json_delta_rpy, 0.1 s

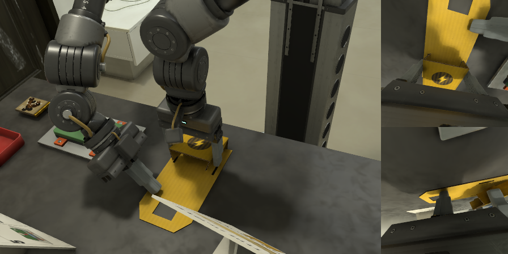R 584 -5 18, -12 64 -76, -98 -19 0, 0. L 481 21 36, -4 -1 -100, 18 -98 1, 90. Base. Camera 863 366 570, -55 -50 -67, -60 79 -10

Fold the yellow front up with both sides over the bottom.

{"left": {"grip": 0.75}}
